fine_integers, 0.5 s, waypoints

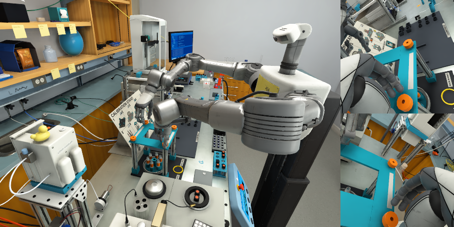R 698 -22 248, 1 -1 -100, 53 85 0, 39, tips 14 23 134, 26 78 135, 7 79 135, -11 43 71. L 580 169 243, -1 2 -100, -25 97 2, 40, tips 14 -23 134, 25 -79 135, 7 -79 135, -11 -43 71. Base. Camera 528 829 731, 4 -89 -46, -100 -6 3
69825,-2161,24754,8584,30142,-98,3906,1412,2328,13377,2556,7826,13521,689,7883,13506,-1066,4313,7078,58025,16949,24331,4015,-31099,-284,3968,1403,-2302,13426,2538,-7877,13531,661,-7903,13480,-1063,-4308,7075,0,0,0

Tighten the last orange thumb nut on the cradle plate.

70095,-2109,24761,-3269,31245,20,3896,1439,2315,13381,2561,7745,13517,690,7902,13505,-1065,4326,7159,57760,16744,24320,15733,-27163,-69,3996,1415,-2295,13428,2533,-7896,13526,660,-7983,13498,-1062,-4312,7081,0,2,5
